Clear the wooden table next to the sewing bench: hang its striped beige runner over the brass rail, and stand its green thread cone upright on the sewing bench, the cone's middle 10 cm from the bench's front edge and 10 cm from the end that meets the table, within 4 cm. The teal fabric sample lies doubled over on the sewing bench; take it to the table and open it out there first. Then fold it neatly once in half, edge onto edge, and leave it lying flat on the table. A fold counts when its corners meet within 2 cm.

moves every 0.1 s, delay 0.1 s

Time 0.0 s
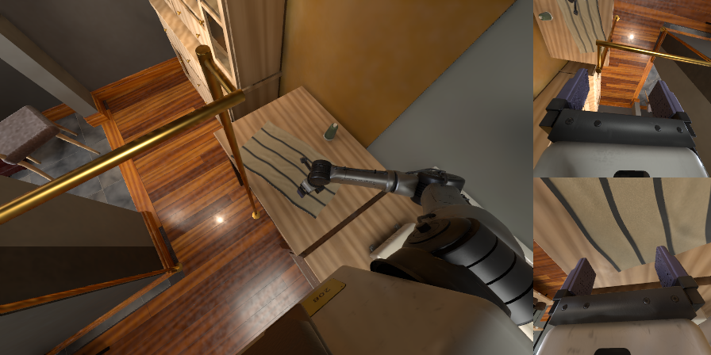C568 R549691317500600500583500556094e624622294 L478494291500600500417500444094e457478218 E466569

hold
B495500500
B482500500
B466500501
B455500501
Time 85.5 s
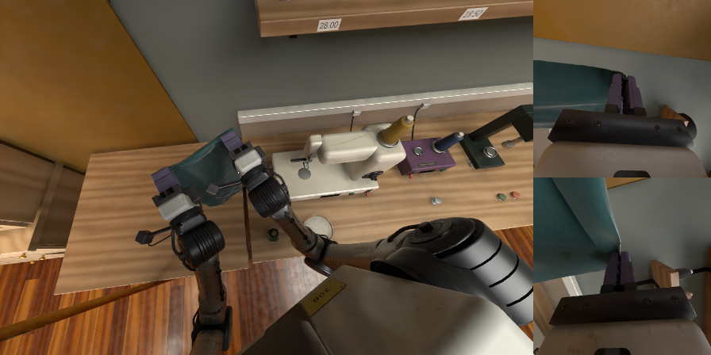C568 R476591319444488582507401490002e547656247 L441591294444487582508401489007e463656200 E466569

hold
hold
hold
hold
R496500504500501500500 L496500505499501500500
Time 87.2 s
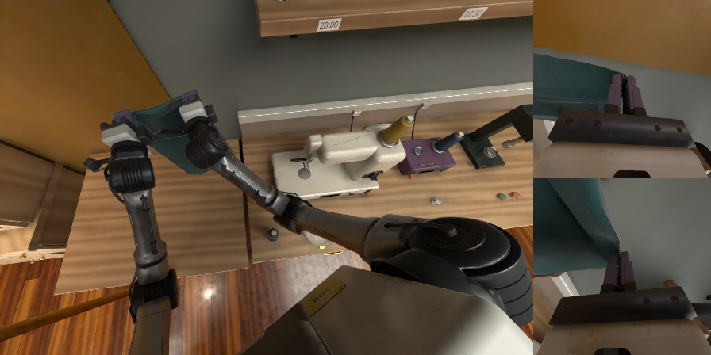C568 R448590350461503592500400503002e522641279 L409590334461503592500400503007e428637225 E466569

R472500530495506498500e480471528 L468501539495506498500
R476504526495505498500 L472505534494505498500
R479511519494503498500e485480514 L478511526494505498500
R487521507493502497500e496490511 L486521512493504497500
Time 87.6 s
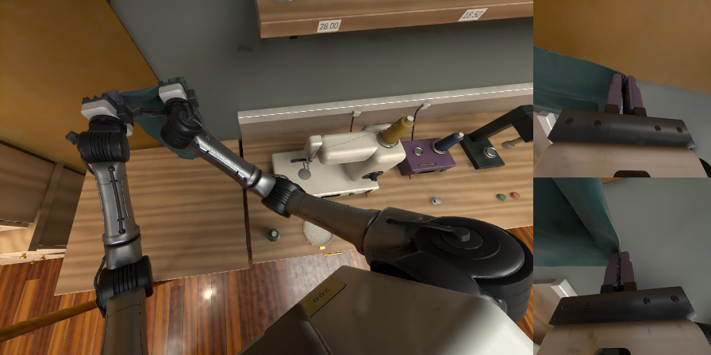C568 R435591365471511595497401511002e512629289 L394591352470511595497401511007e417622234 E466569

R496529498492502497500e501500502 L494529500491502497500
R501536488490501497500 L502536489490501497500
R504539480488500497500 L505540481489500497500
R507540474487499496500e509517485 L507541474487500497500
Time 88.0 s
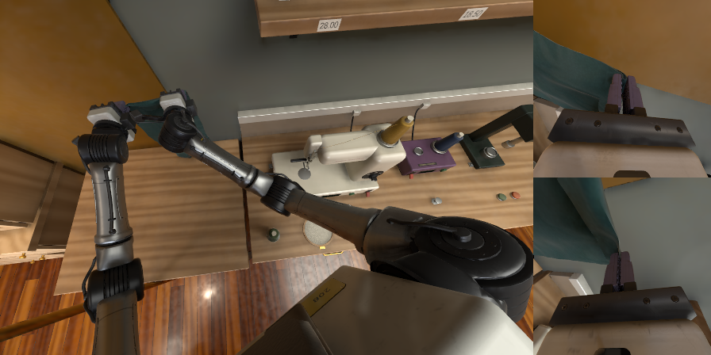C568 R433604363474525593493403524002e512628290 L392604351473525593493403524007e413620232 E466569

R509541469486499496500e513517488 L509541469486500496500
R510541466485500496500e511517483 L510541465485500495500
R510541463484500496500e509516478 L511541463484500495500
R510541462484500495500e512515484 L511541463484500496500
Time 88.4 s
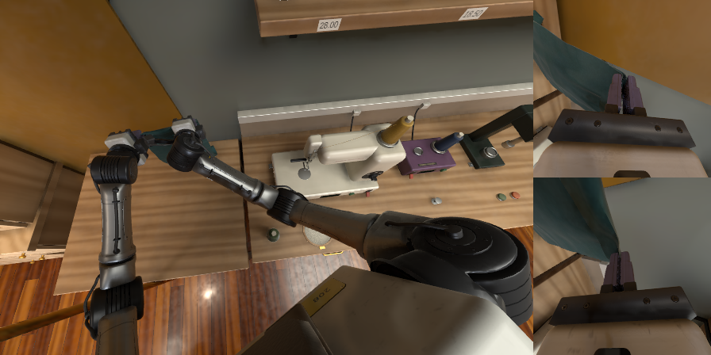C568 R437620351475543587488410541002e516636283 L395619339475543587488410541007e411626222 E466569

R511541462485500495500e512514485 L511540463485500496500
R511541463485500495500 L511541462485500495500
R510540461484500496500e510512481 L510541461484500495500
R510540461484500496500e513510487 L510540462484500496500
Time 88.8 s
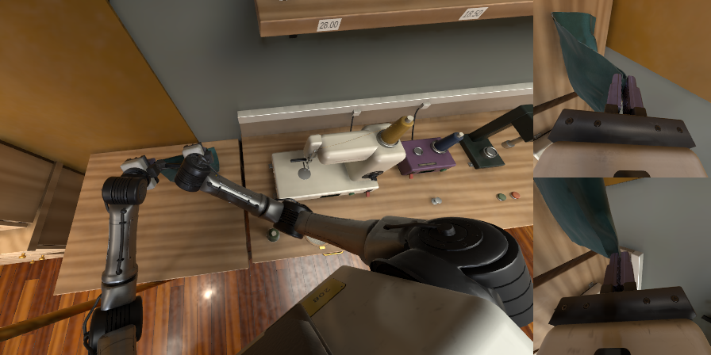C568 R442640332479566572482425563002e521642275 L401639320479566573482424563007e410632210 E466569

R511539463484500495500e514509492 L511539463484501496500
R511538464484500495500e512508493 L511538463483500495500
R510536465483500495500e511507494 L510535464483500495500
R510532467483500495500e508505495 L509532467483500495500
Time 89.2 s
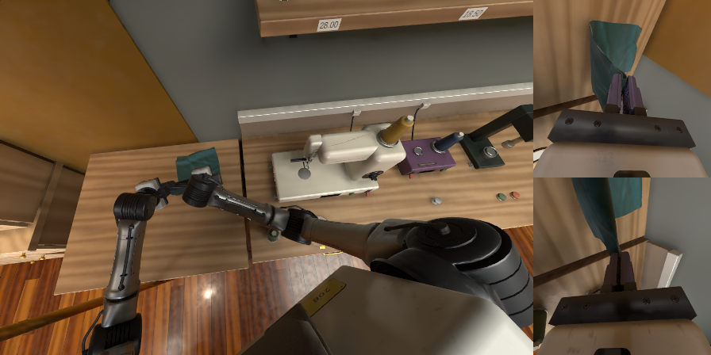C568 R446657315484582555477443579002e527647270 L405656304484582554477443579007e410634200 E466569

R509530469482500495500e505504492 L509531469483500495500
R508529470482500495500e505503495 L509529470482500495500
R508528470482500495500e504503495 L508528469482500495500
R509526470482500495500e504503493 L508527470482500495500
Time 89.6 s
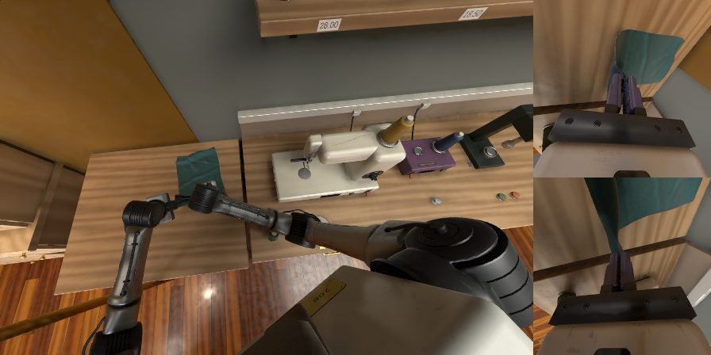C568 R450670302491595531474467591002e530649267 L409670290491595531474468591007e410636195 E466569

R509527469482500495500e504503496 L508527469482500495500
R508527469482500495500e504503494 L509526470482500495500
R509526470482500495500e503503495 L509526470482500495500
R509525470482500495500e504502497 L509526470482500495500
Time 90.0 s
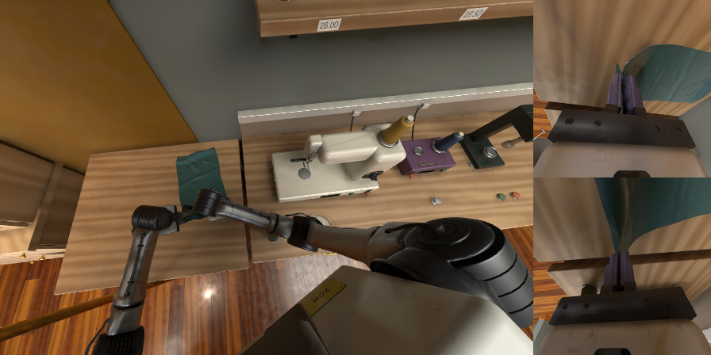C568 R454682288499600505472495596002e532650265 L413681276498600505473495596007e411637193 E466569

R509526471482500495500e502502495 L509525470482500495500
R508524471482500495500e502501498 L508523471482500495500
R507521472482500495500e500500499 L507521473482500495500
R507518476482500495500e499499499 L507519476482500495500
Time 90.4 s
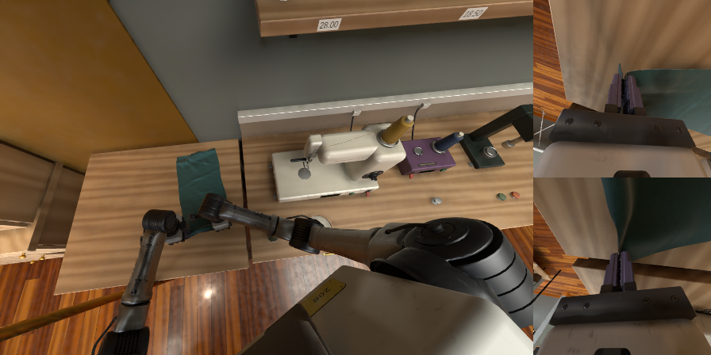C568 R458692275507597478473523593002e533651263 L417692263506597477473523594007e413638192 E466569

R506516478482500495500e498499503 L507516477483500495500
R505514480484500496500e497499503 L506514479484500495500
R505514482486500496500e497499503 L505514482485500496500e499498510
R504515486489500497500e498498506 L504515487489500497500e495494511
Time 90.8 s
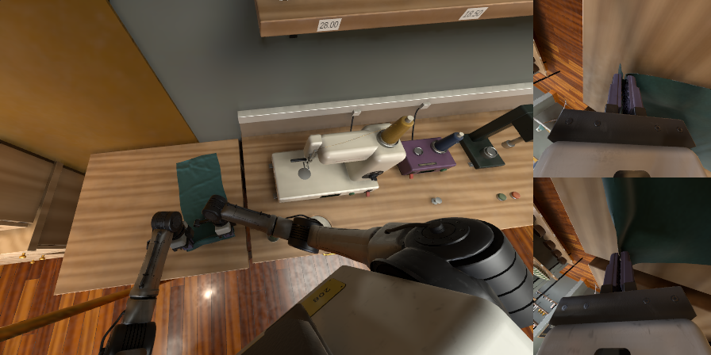C568 R461699265513588454476548584002e533650264 L420699253513588454476548584007e415640195 E466569

R503515491493500498500 L501515491493500498500e496495508
R502514495499500500500 L501514495499500500500e498498501
R500513497504500502500 L501513497505500501500
R500509499510500503500 L501510498510500503500
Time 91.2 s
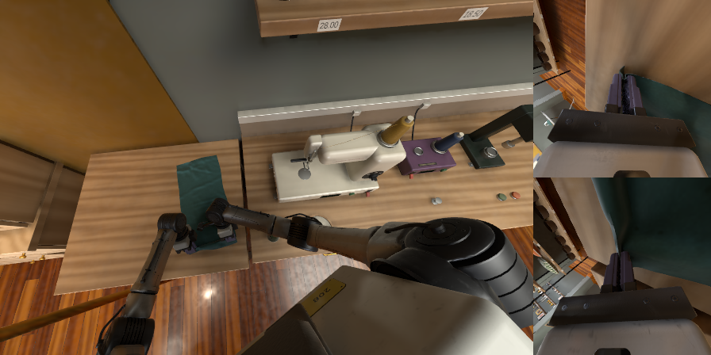C568 R462706262515584448477554581002e532650265 L421706250514584448477554581007e414638198 E466569

R500506500514500504500 L500506499514500504500
R501504499516500504500 L500504499516500505500
R501503500517500505500 L500503499517500505500
R500502500518500505500 L500502500518500505500
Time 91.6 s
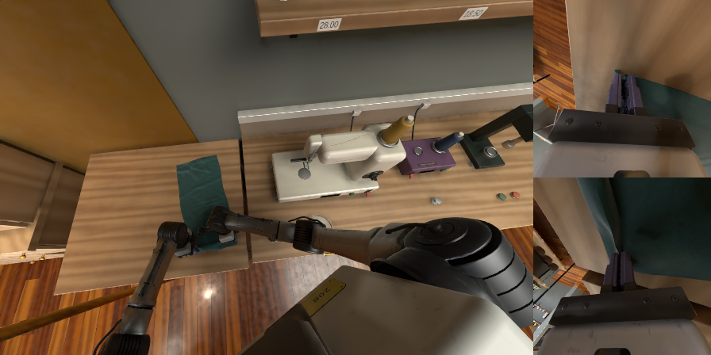C568 R462708262510594467474534590002e536652263 L421708250509594467474534590007e412638189 E466569

R500502500518501505500 L500501500518500504500
R500502499516500505500 L500501500516500504500
R500501499514500504500 L500501500514500504500
R500501501510500503500 L500501500511500503500
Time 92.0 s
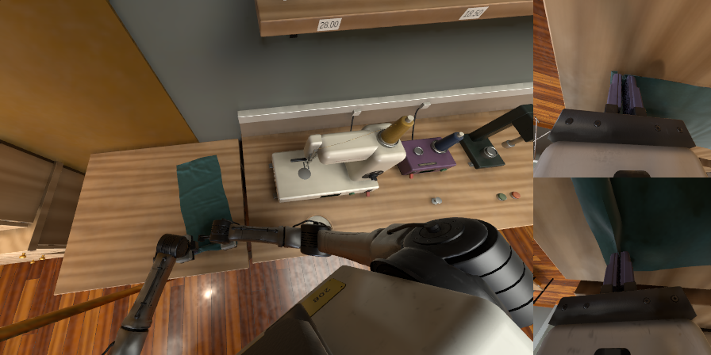C568 R462709261502600492472508596002e542654260 L421709250502600491473509596007e411637178 E466569

R500501501506500502500 L499501500507500502500
hold
R500501500501500500500
hold
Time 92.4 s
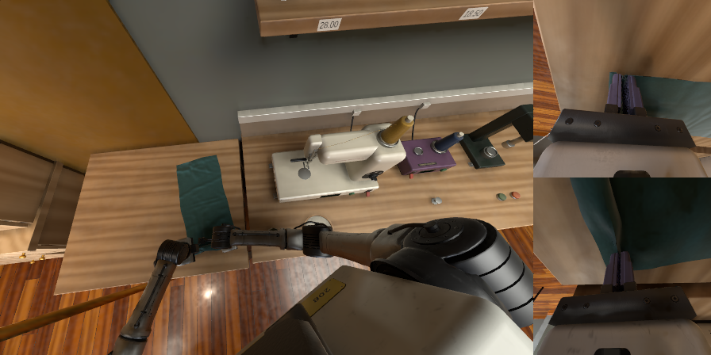C568 R462709262500600500472500596002e543654259 L421709250500600500473500596007e411637173 E466569

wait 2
L500501500
R500502500 L500502500
R500503500 L501503500
R501503499500500500510 L501503499500500500505
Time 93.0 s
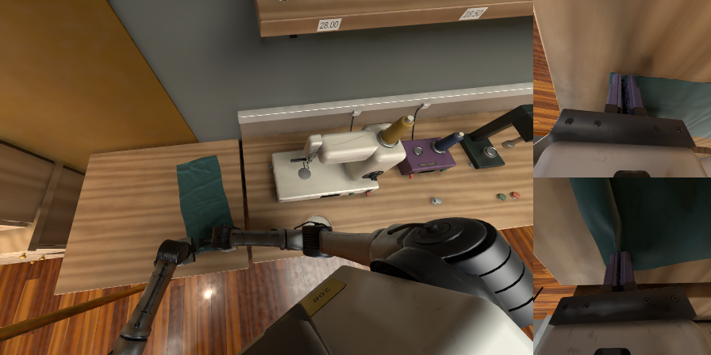C568 R462709262500600500472500596002e543654259 L420709250500600500473500596007e411637173 E466569

R502503497 L501503497
R502503494500500500523 L502503494500500500518
R503503492 L503503491
R503502491499500500527 L503503490500500500517
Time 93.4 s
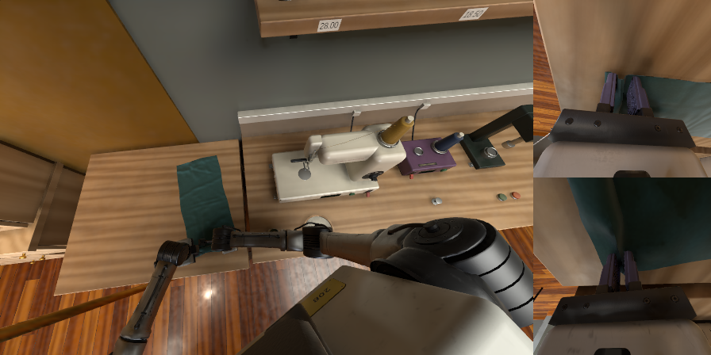C568 R462710261500600501472499596011e544655259 L421709249500600500473500596021e411637172 E466569

R503502492 L503503491
R503502492 L503503491
R503502494
L502503496
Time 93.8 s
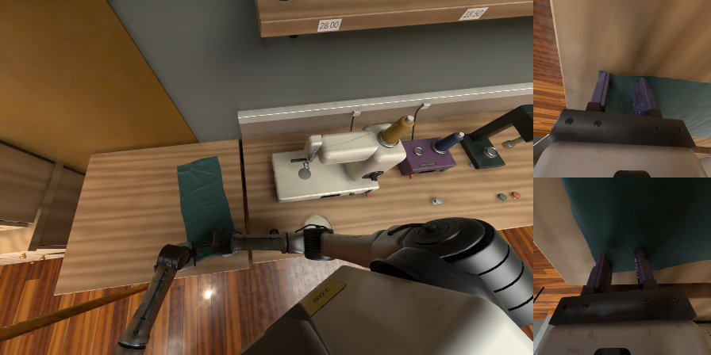C568 R463710257500600500473500596038e544655257 L422709246500600500473500596038e411636169 E466569

hold
hold
R501498499501500500500 L501499499501500500500
R501493500502500500500 L501495499502500500500
R500485501504500501500 L500487501504500501500
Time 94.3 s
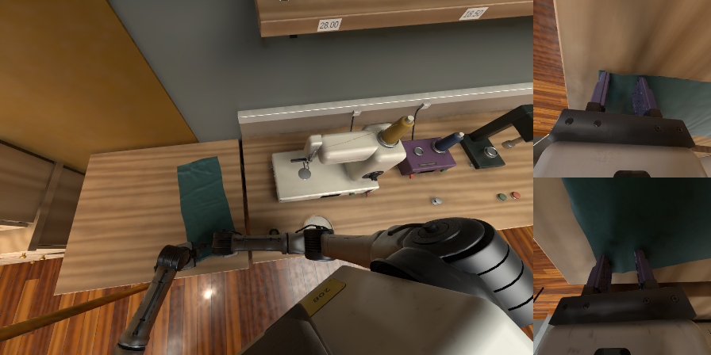C568 R463709257500600501473499596038e545655257 L422709245500600501473499596038e411636169 E466569

R498478504505500501500 L498479504505500502500
R497474508505500501500 L497475508505499501500
R496474514505500501497 L496474514505500501500
R494477523 L494476524
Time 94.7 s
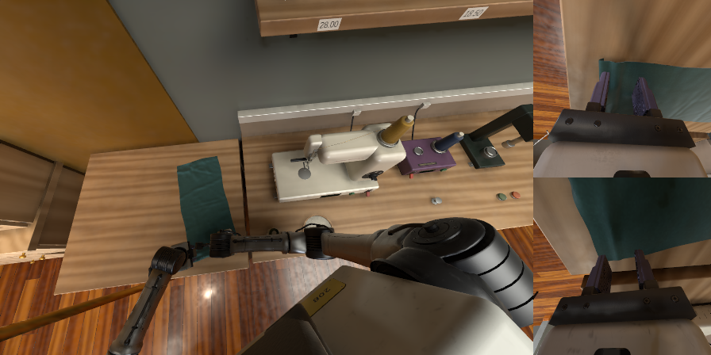C568 R462699260498600508473492596038e545655258 L421700248498600508472492596038e408634166 E466569

R491480532 L491480531500500500497
R489482539498500500500 L489483539499500499500
R488484542497500499500 L488484542498500499495
R488484543497500499500 L489484542497500499500
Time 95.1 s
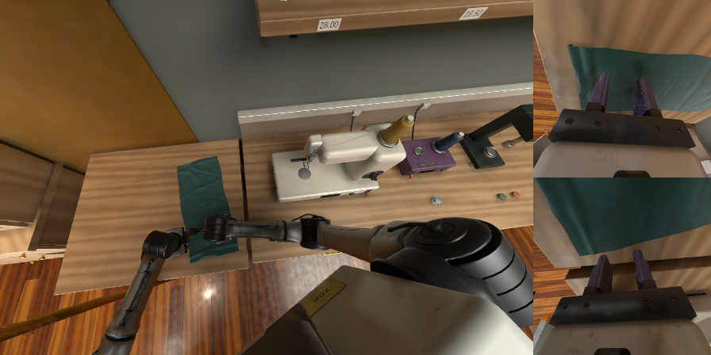C568 R458691274498600508473492596035e541653265 L417691262498600508473492596038e406633176 E466569

R488484543497500499496 L488484542497500499497
R488484542497500499500 L488485542497500499500
R488485541497500499500 L488485542497500500500
R490486538 L489486539497500500500
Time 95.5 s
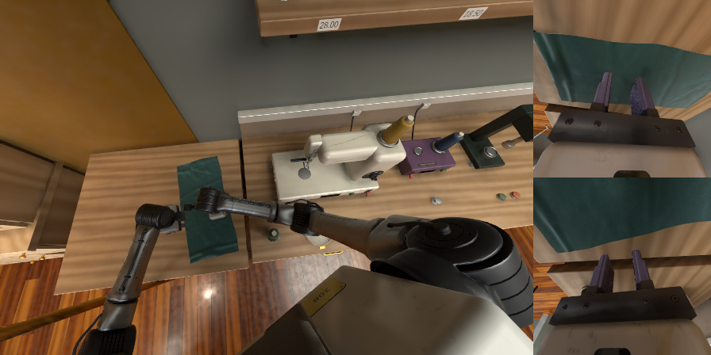C568 R453684293500600503472497596031e534648276 L412684281500600503473497596031e406632195 E466569

R491487533498500500500 L491487533
R494491524 L494491523499500500500
R496495514499500500500 L496495514499500500500
R498498506 L498498506
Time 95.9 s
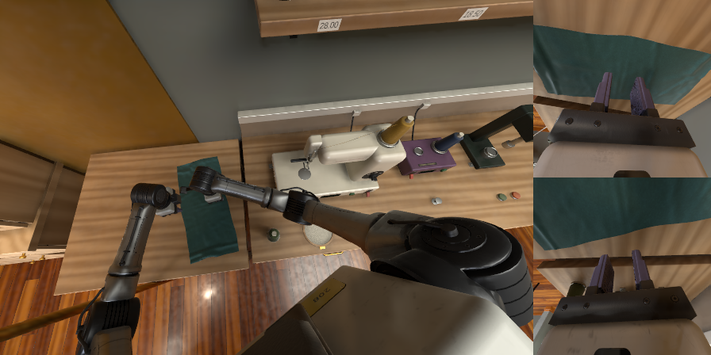C568 R450679305500600500473500596031e528642285 L408679293500600501473500596031e408629211 E466569

hold
hold
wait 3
R501500500
hold
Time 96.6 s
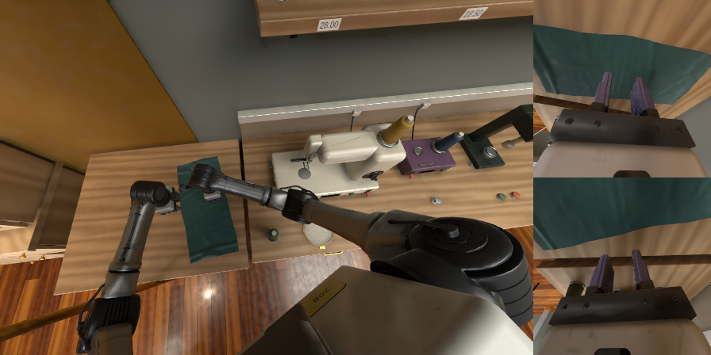C568 R449679306500600500473500596031e528641286 L408679294500600500473500596031e408628213 E466569

hold
hold
R500508500 L498507500500499500500
R499517501 L496516500
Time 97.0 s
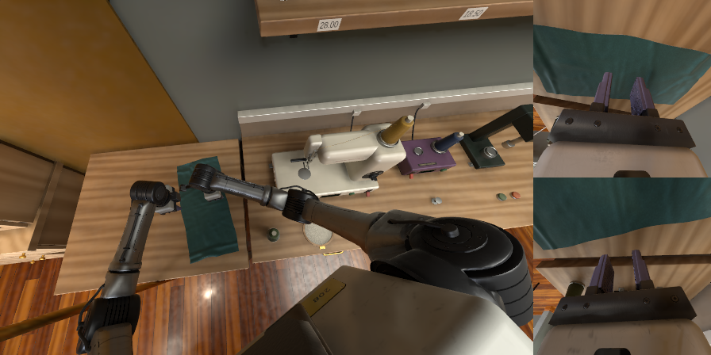C568 R449679306500600500473500596031e528641286 L408679294500600500473500596031e408628213 E466569

R497529501500499500500 L494528499500499500500
R496537502500498500500 L492537498500498500500
R497540502 L493540498
R498539502 L495539499500499500500
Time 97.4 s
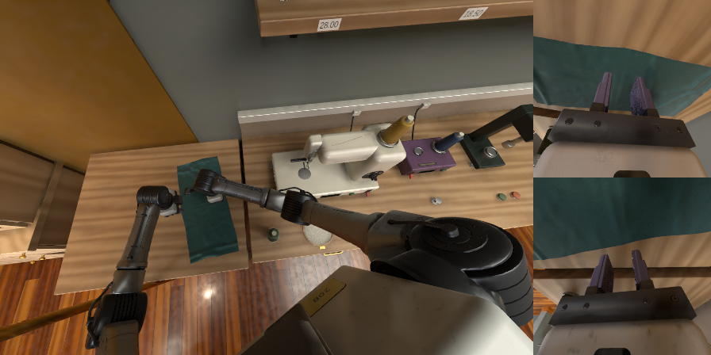C568 R448693307501600500471500596031e527641284 L405693294500600500470500595031e411630214 E466569

R499534502 L497534499
R500528501 L499529499
R500521500 L499521500500500501500
R500513500 L500513501
